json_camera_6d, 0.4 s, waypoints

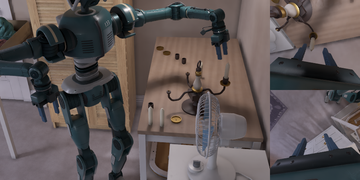R -355 104 1442, 10 86 49, 58 -45 68, 60. L 457 -183 1788, 23 89 39, 61 -45 65, 56. Base. Camera 1940, -3 -84 -54
{"right": {"position": [-0.355, 0.104, 1.442], "rotation": [-0.808, -0.217, 0.547, 0.580, -0.454, 0.677], "gripper": 0.060}, "left": {"position": [0.457, -0.183, 1.788], "rotation": [-0.757, -0.087, 0.648, 0.611, -0.448, 0.653], "gripper": 0.056}, "base": [0.000, 0.000, 0.000]}

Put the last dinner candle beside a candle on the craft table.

{"right": {"position": [-0.355, 0.104, 1.442], "rotation": [-0.808, -0.217, 0.547, 0.580, -0.454, 0.677], "gripper": 0.060}, "left": {"position": [0.467, -0.172, 1.771], "rotation": [-0.756, -0.082, 0.650, 0.610, -0.450, 0.652], "gripper": 0.056}, "base": [0.000, 0.000, 0.000]}
